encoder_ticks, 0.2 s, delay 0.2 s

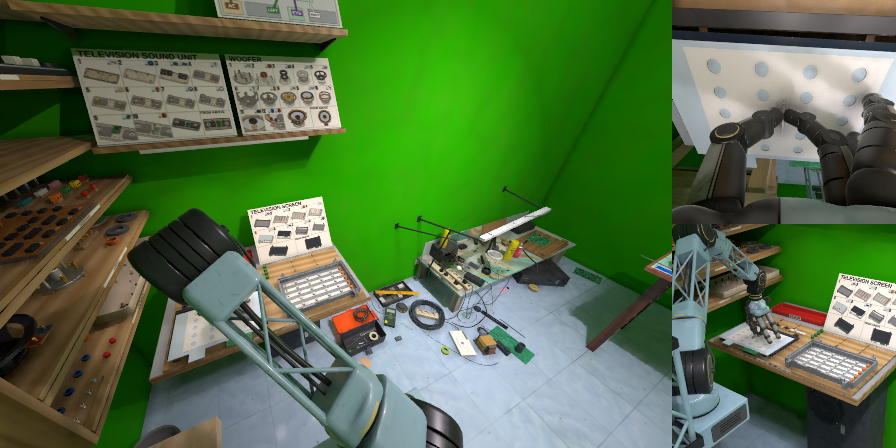R joints -44 48 -24 88 27 49 99, 722 364 59, 0 4 -100, -1 -100 -4, 0, tips 0 -13 175, 30 107 170, 0 8 177, -30 107 171. Torso joints 504. Base. Camera 22 168 837, 77 -34 -54, -40 -91 0
1547,2597,1771,3048,2357,2604,3180,0,0,-13,175,30,107,170,0,8,177,-30,107,171,504,0,0,2048

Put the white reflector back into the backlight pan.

1552,2576,1765,3055,2348,2617,3174,0,0,0,169,30,100,174,0,-12,167,-30,108,170,504,0,0,2048
